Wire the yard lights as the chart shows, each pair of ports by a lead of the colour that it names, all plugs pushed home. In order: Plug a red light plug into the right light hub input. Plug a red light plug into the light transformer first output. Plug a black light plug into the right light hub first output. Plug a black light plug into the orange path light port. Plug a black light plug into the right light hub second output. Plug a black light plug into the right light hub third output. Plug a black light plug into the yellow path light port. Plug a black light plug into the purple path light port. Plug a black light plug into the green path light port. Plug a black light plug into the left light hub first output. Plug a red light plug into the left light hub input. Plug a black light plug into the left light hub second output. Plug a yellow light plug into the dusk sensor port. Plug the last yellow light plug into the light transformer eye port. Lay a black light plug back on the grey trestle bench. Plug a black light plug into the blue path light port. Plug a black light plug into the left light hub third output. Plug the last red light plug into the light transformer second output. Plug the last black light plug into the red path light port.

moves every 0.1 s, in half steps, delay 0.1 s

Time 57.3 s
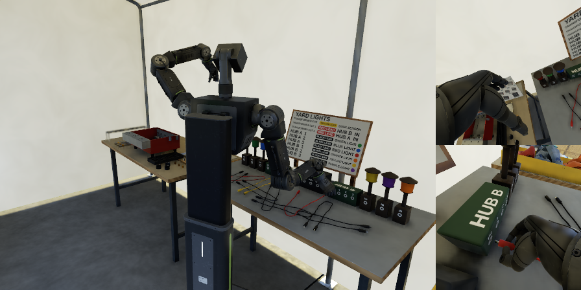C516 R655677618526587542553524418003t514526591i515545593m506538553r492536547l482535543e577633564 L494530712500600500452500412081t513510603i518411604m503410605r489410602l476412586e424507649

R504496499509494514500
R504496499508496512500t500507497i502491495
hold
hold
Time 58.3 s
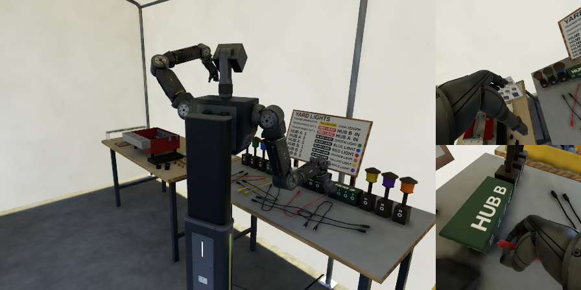C516 R655677618517586548552533422003t513526591i516545593m506538553r492536547l482535543e579633564 L494530712500600500452500412081t513510603i518411604m503410605r489410602l476412586e424507649

R503498503
R503498501
R503498501502500499500
R503498501
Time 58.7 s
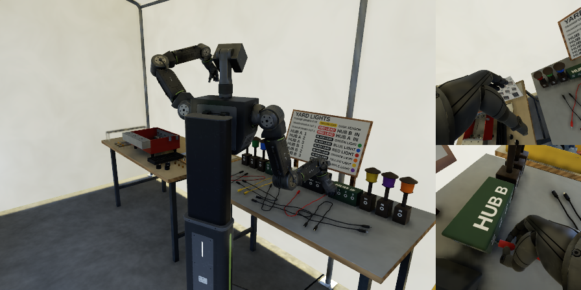C516 R656677619517586548553533422003t513526591i516545593m506538553r492536547l482535543e579633565 L494530712500600500452500412081t513510603i518411604m503410605r489410602l476412586e424507649

R503498503
hold
R503498503
R505498503i502491494
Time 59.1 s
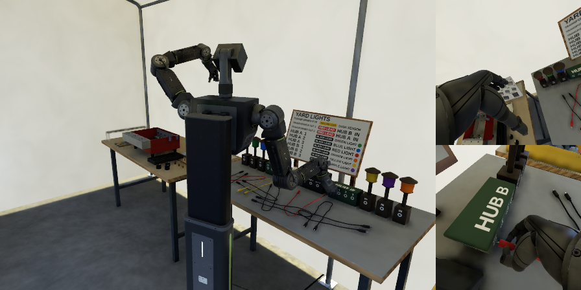C516 R656676619517586549552534422003t513526591i516545593m506538553r492536547l482535543e579633565 L494530712500600500452500412081t513510603i518411604m503410605r489410602l476412586e424507649

R506498505t500509496i502490493
R506498505t501510495i503488492
R499500498t501512494i503487491
Ri503486490
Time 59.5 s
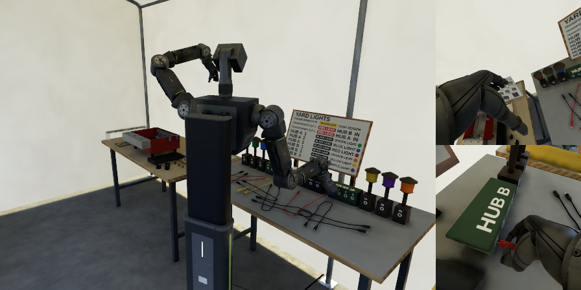C516 R657676620518586549552534422003t512526590i516545593m506538553r492536547l482535543e580633566 L494530712500600500452500412081t513510603i518411604m503410605r489410602l476412586e424507649

R497500499
R497498499
hold
hold
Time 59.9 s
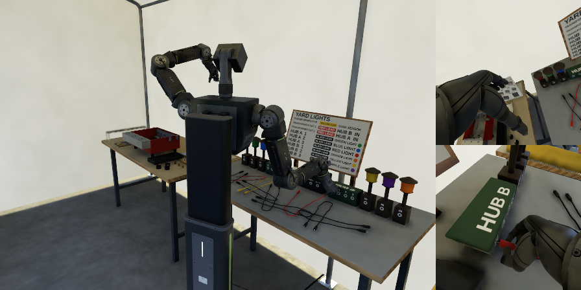C516 R657677620518586549552534422003t512526590i516545593m506538553r492536547l482535543e580633566 L494530712500600500452500412081t513510603i518411604m503410605r489410602l476412586e424507649

Rt502512494
Rt502513494i503485490
Rt502511495i503486491l500500499
R500498500t501510496i502488492
Rt501511495i503487491
R503498501t501512494i503486490
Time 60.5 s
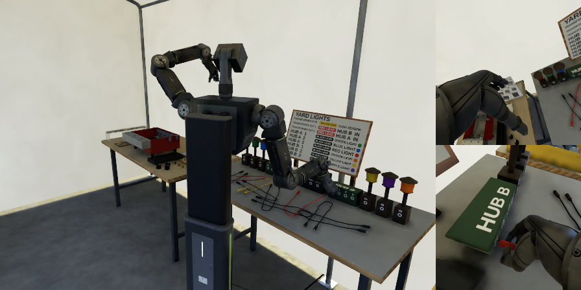C516 R657677619517586549552534422003t512526591i516545593m506538553r492536547l482535542e580633566 L494530712500600500452500412081t513510603i518411604m503410605r489410602l476412586e424507649

Rt502513493i503485489
R503498503t502513494
R505498503
R506498505
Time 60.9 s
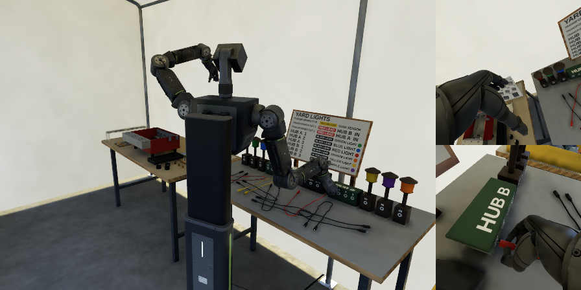C516 R657676620517586549552534422003t511526590i516545593m506538553r492536547l482535542e580633566 L494530712500600500452500412081t513510603i518411604m503410605r489410602l476412586e424507649

R506498505
hold
R506498505
R500500500
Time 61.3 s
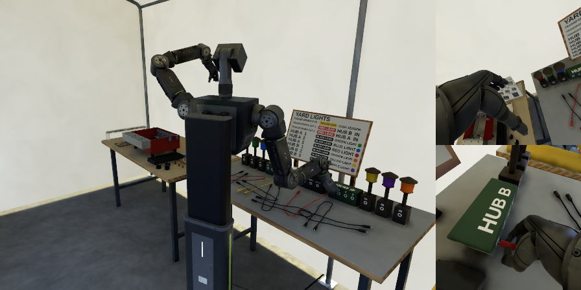C516 R658676620517586549552534422003t510527590i516545593m506538553r492536547l482535542e580632567 L494530712500600500452500412081t513510603i518411604m503410605r489410602l476412586e424507649

hold
hold
hold
hold
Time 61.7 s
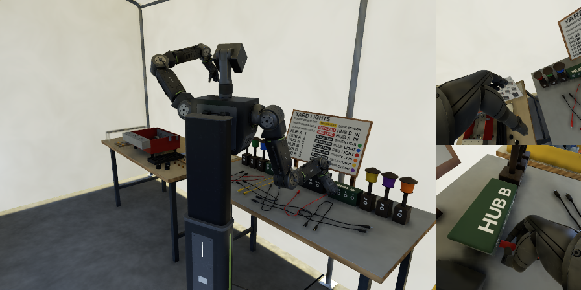C516 R658676620518585549553534422002t510527590i516545593m506538553r492536547l482535542e580632566 L494530712500600500452500412081t513510603i518411604m503410605r489410602l476412586e424507649

hold
R500498500
hold
hold
R503498501
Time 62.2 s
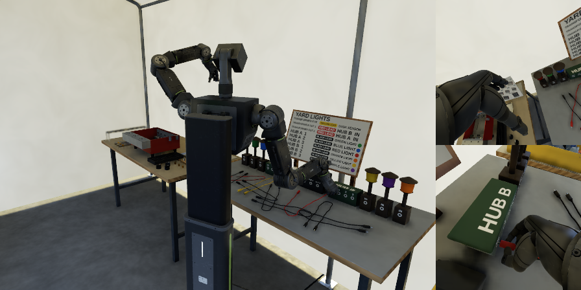C516 R658676620518585549552534422003t511527590i516545593m506538553r492536547l482535542e580632566 L494530712500600500452500412081t513510603i518411604m503410605r489410602l476412586e424507649

hold
R505498503
R506498505
hold
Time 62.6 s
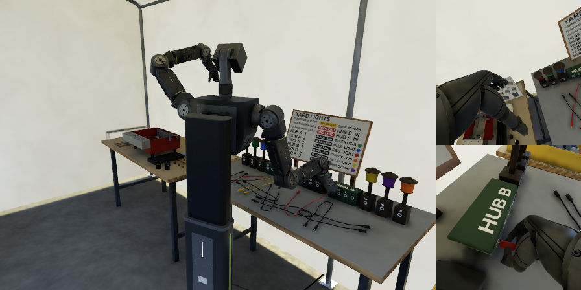C516 R658676620517586549552534422002t510527590i516545593m506538553r492536547l482535542e581632567 L494530712500600500452500412081t513510603i518411604m503410605r489410602l476412586e424507649

R508498506
hold
R508498506
R508498506
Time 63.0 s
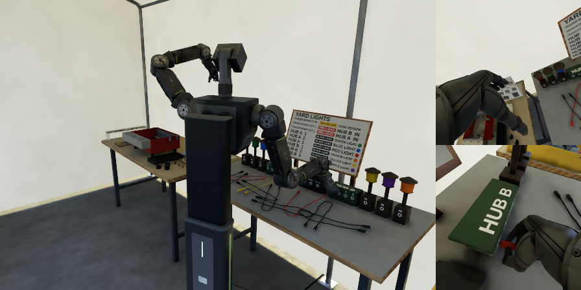C516 R658676620517586549552534422002t509527590i515545593m506538553r492536547l482535542e581632567 L494530712500600500452500412081t513510603i518411604m503410605r489410602l476412586e424507649

R508498506
R509498508
R500500500t506512495
hold
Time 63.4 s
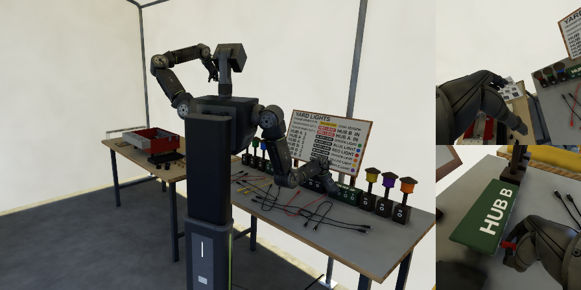C516 R658676620517586549552534422002t508527590i515545593m506538553r492536547l482535542e581632567 L494530711500600500452500412081t513510603i518411604m503410605r489410602l476412586e424507649

hold
hold
hold
hold
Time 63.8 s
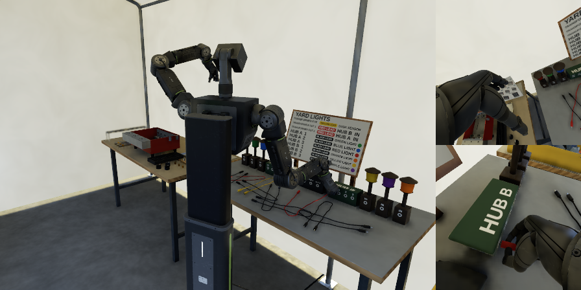C516 R658677620518586549553534422002t509527590i516545593m506538553r492536547l482535542e581632567 L494530712500600500452500412081t513510603i518411604m503410605r489410602l476412586e424507649

hold
R503498501t506511496i503486490
R503498503t506510496
R504498505i503487490
R504498507
R502498508i503487491
R502498508t506509496
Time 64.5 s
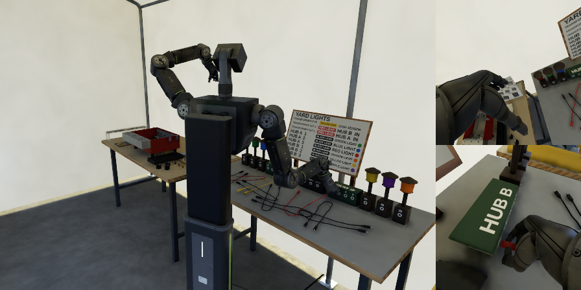C516 R658676620518586549552534422003t510527590i516545593m506538553r492536547l482535542e581632567 L494530712500600500452500412081t513510603i518411604m503410605r489410602l476412586e424507649

R504498507t505509497
hold
R506498506
R500500500
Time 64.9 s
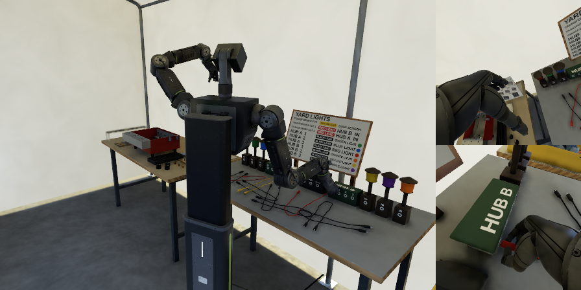C516 R658676621518586549552534422003t511526590i515546593m506538553r492536547l482535542e581632568 L494530711500600500452500412081t513510603i518411604m503410605r489410602l476412586e424507649

hold
R500500500
hold
hold
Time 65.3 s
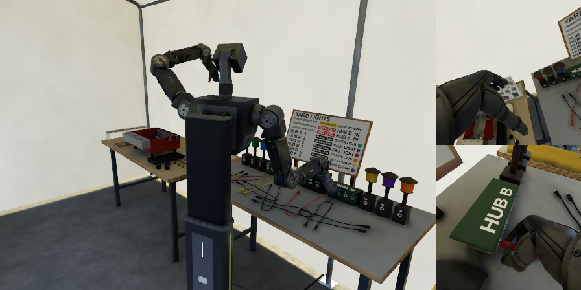C516 R658676621518586549553534422003t511526590i516545593m506538553r492536547l482535542e581632567 L494530712500600500452500412081t513510603i518411604m503410605r489410602l476412586e424507649

hold
R498498501
Rt503507498i502490494
Rt501502499i501496498
R498498501t500499500i500501500
hold
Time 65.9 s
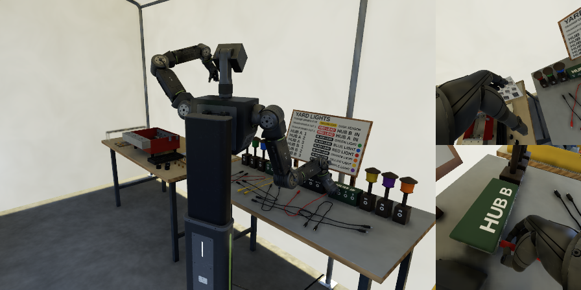C516 R658676620518586549553534422003t512526591i516546593m506538553r492536547l482535542e580632567 L494530712500600500452500412081t513510603i518411604m503410605r489410602l476412586e424507649

Rt500498500i500501500
R499500498t500497499i500502499
Rt500494500i499506499m500500501r500499501l500500501
Rt501493501i498513498m500499504r500498503l500499503
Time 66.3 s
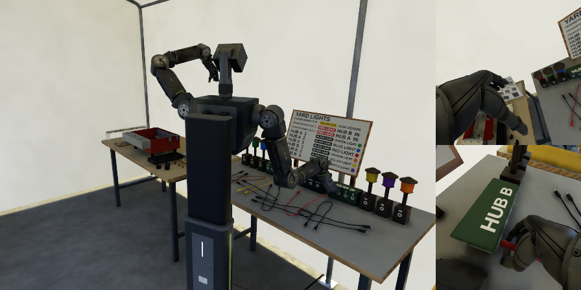C516 R658676621518585549553534422007t511524590i516548593m506538553r492536547l482535542e580632567 L494530712500600500452500412081t513510603i518411604m503410605r489410602l476412586e424507649

Rt502497500i499509499m500500505r500499505l501497504
Rt502501500m500500505r500499504l500499503
Rm500500505l500500502
Rt501502500i500499500m500499504r500500502l500500501
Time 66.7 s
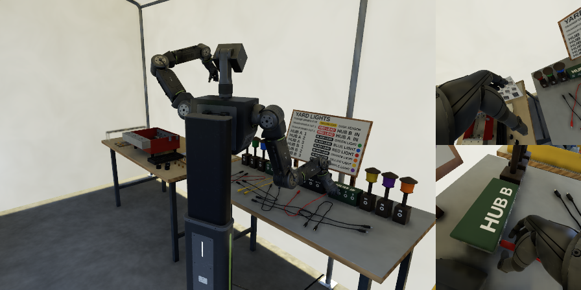C516 R658676621518585549553534422017t513519591i514559591m506538558r492534551l482533546e580632567 L494530712500600500452500412081t513510603i518411604m503410605r489410602l476412586e424507649

Rr500500504l501499503
R494500494r500500502l500500501
R486500490m500500501r500500502l500500501
R481500485l500500501
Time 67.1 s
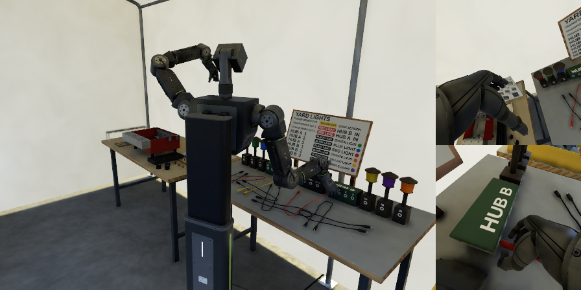C516 R657676620518585549553534422014t514521591i514558591m506537562r492534555l482533548e579633566 L494530712500600500452500412081t513510603i518411604m503410605r489410602l476412586e424507649

R480498483l501500502
R483498485
R486500488
hold
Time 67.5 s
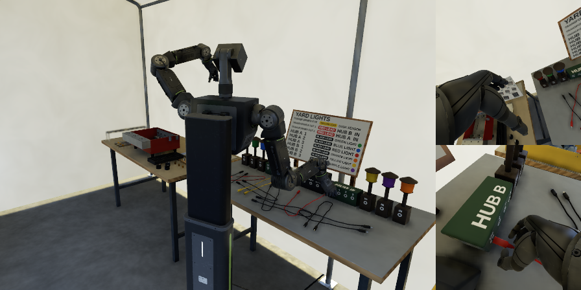C516 R654676618518585549553534422014t514521591i514558591m506537562r492534555l482533550e577634564 L494530712500600500452500412081t513510603i518411604m503410605r489410602l476412586e424507649

hold
hold
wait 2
Rt501505500i501495500
hold
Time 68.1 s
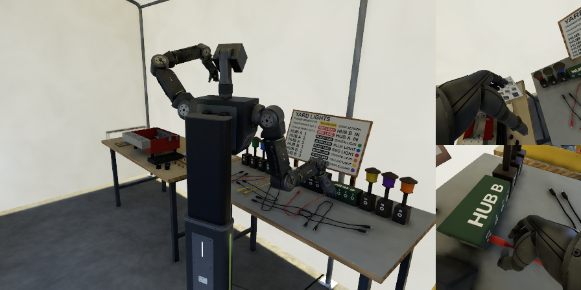C516 R653677617518586549553534422014t514521591i514558591m506537562r492534555l483533550e576634564 L494530712500600500452500412081t513510603i518411604m503410605r489410602l476412586e424507649

Ri500495500
Rt500502500i500495500
Ri500495500
Rt500502500i501495500
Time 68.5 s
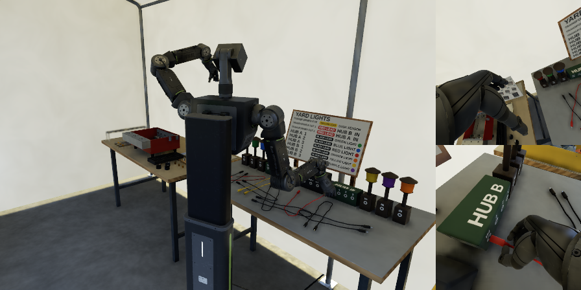C516 R653677617518586549553534422005t515526591i515551592m506537562r492534555l483533550e576634564 L494530712500600500452500412081t513510603i518411604m503410605r489410602l476412586e424507649

Rt500503500i501495500
Rt500503500i501495500
Rt500504500i500495500
Rt500501499i500499499
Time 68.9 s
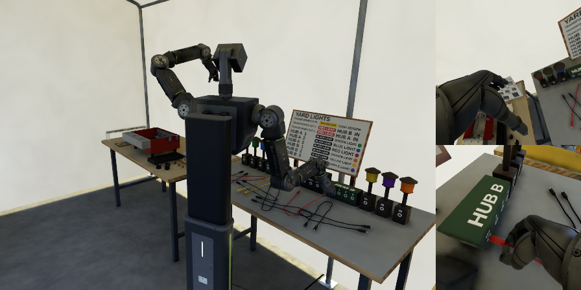C516 R653677617518586549553534422001t514528591i516546592m506537562r492534555l483533550e576634564 L494530712500600500452500412081t513510603i518411604m503410605r489410602l476412586e424507649

Rt501503497i501497497m500500498r500500499l500500499
Rt501504497i501496497m500500497r500500497l500500498
Rt501502498i500498498
Rt500504499i500496499m500500497l500500498
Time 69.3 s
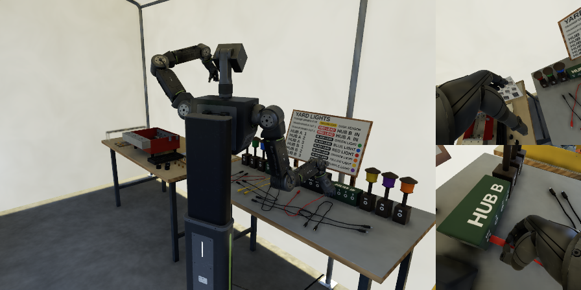C516 R653677617518586549553534422000t515529590i516545591m506537560r492534554l482533549e576634564 L494530712500600500452500412081t513510603i518411604m503410605r489410602l476412586e424507649

Rr500500498l500500498
Rm500500497r500500498
Ri501496498r500500498l500500498
hold
Rt501504498m500500498r500501498l500501498
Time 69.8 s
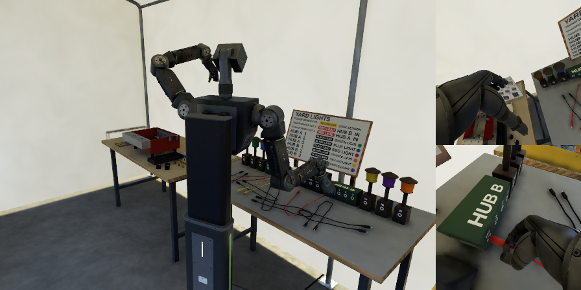C516 R653676617518586549553534422000t514529590i516544592m506537556r492534550l482533545e576634564 L494530712500600500452500412081t513510603i518411604m503410605r489410602l476412586e424507649

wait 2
R502500499
R503500501r500501499
Rl500501499
R505498503t501505498i501495497m500501499
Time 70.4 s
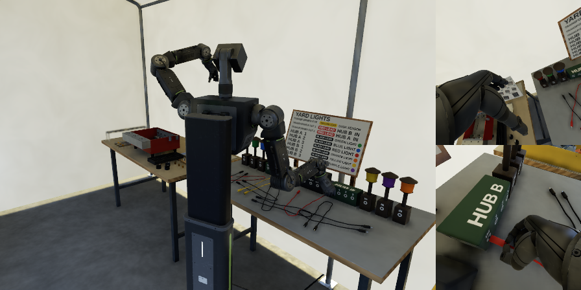C516 R653677617518586549553534422000t514529590i516544592m506537555r492535549l482534544e576634564 L494530712500600500452500412081t513510603i518411604m503410605r489410602l476412586e424507649

Rt501506497i501494496m500501498r500501499
R508500504t501507497i501493495
Rt501508496i501492494
R508500506t502509496i502491494l500500499
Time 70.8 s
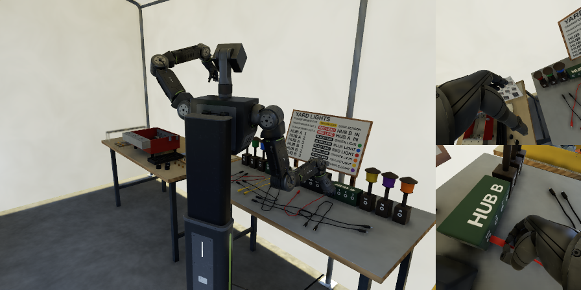C516 R653677617517586549552534422000t514529590i516545592m506538553r492536548l482535543e577634564 L494530712500600500452500412081t513510603i518411604m503410605r489410602l476412586e424507649

R511498507
Rr499500499
R508498506
R508498506
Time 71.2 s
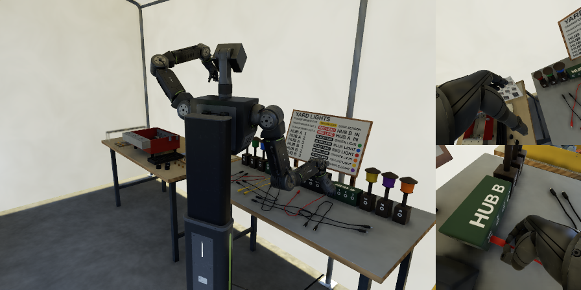C516 R654676618517586549553534422000t514530590i516545591m506538553r491536547l482535543e577633565 L494530712500600500452500412081t513510603i518411604m503410605r489410602l476412586e424507649

R510498505
R511500507
hold
R511502509
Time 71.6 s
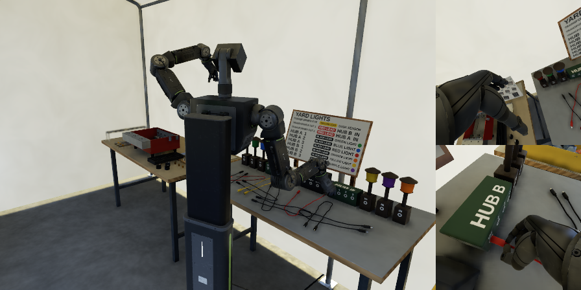C516 R654676618517586549552534422000t514530590i516545591m506538553r491536547l481535542e577633565 L494530711500600500452500412081t513510603i518411604m503410605r489410602l476412586e424507649

R513502508
hold
R503502501500500500500
hold
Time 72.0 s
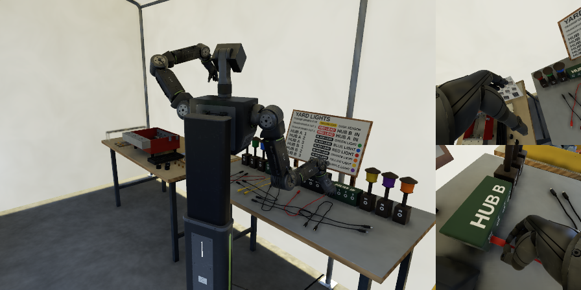C516 R654676618518586549552534422000t513530590i516545591m506538553r491536547l481535542e578633565 L493530711500600500452501412081t513510603i518411604m503410605r489410602l476412586e424507649

hold
hold
hold
hold
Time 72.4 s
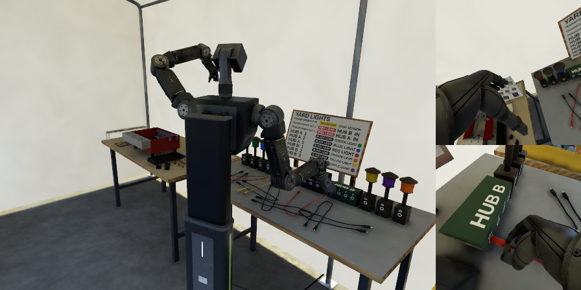C516 R654677618518586549553534422000t514530590i516545591m506538553r491536547l481535542e577633565 L494530712500600500452500412081t513510603i518411604m503410605r489410602l476412586e424507649

R500500500
R499500498
R497500497
R496500495
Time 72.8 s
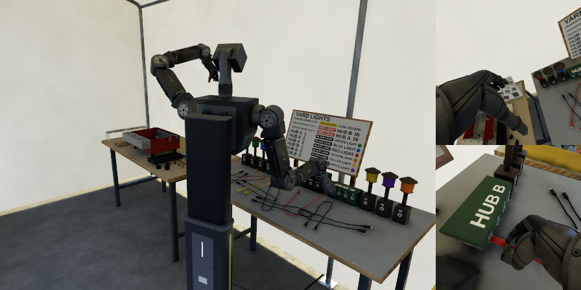C516 R654676618518586549553534422000t514530590i516545591m506538553r491536547l481535542e577634565 L494530712500600500452500412081t513510603i518411604m503410605r489410602l476412586e424507649

R494502495
Rt501506497i501494497
Ri501495497
Ri501494497
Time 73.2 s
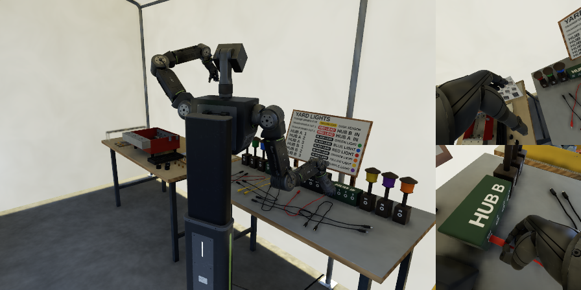C516 R654677618517586549553534422000t515529590i516544591m506538553r491536547l481535542e576634564 L494530712500600500452500412081t513510603i518411604m503410605r489410602l476412586e424507649

Rt500507496
hold
Ri502493496
Rt500508496i502492495
R499498498t500507496i500493495
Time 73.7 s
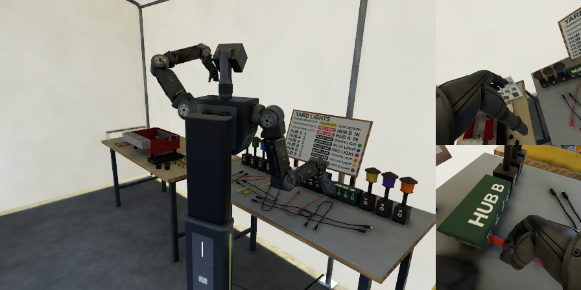C516 R653677618517586549552534422000t515530590i517544592m506538553r491536547l481535542e576634564 L494530712500600500452500412081t513510603i518411604m503410605r489410602l476412586e424507649

Rt500508496i498492494
Ri501493496
Rt500504498i500496497
Rt501500500i498501501
